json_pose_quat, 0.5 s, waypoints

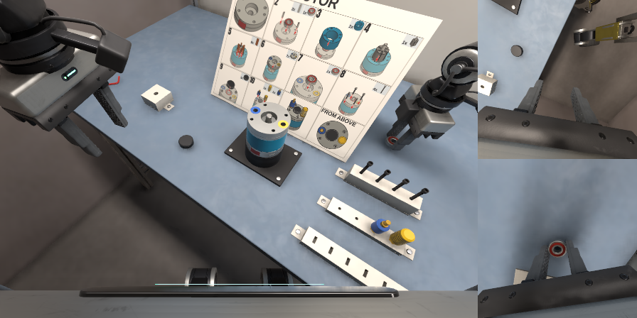R 438 -391 20, 0 0 -100, -99 10 0, 31. L 313 199 195, 0 0 -100, -93 36 0, 50. Base. Head 0 57. Camera 110 0 440, 54 0 -84, 0 -100 0
{"right": {"position": [0.438, -0.391, 0.020], "rotation": [0.001, -0.670, 0.742, -0.002], "gripper": 0.031}, "left": {"position": [0.313, 0.199, 0.195], "rotation": [0.001, 0.565, -0.825, 0.000], "gripper": 0.050}, "base": [0.000, 0.000, 0.000], "head": [0.000, 1.000]}

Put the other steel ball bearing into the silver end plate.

{"right": {"position": [0.409, -0.406, 0.100], "rotation": [0.000, -0.680, 0.734, 0.002], "gripper": 0.000}, "head": [0.000, 0.998]}
